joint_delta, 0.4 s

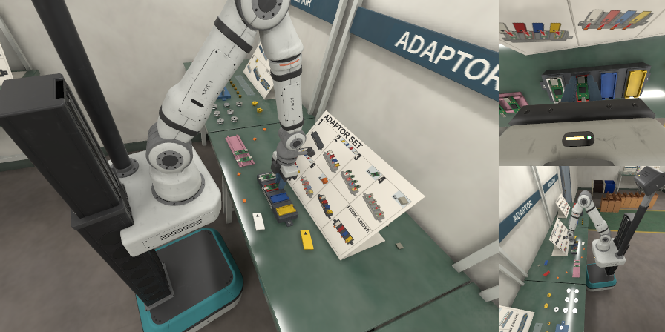R joints 16 27 136 0 16 -5, 405 -102 846, 0 0 -100, -20 -98 0, 20. Torso joints 505. Base. Camera -18 -500 1480, 40 59 -70, 86 -51 7

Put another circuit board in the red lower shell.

R482470504499526519509 B500500500
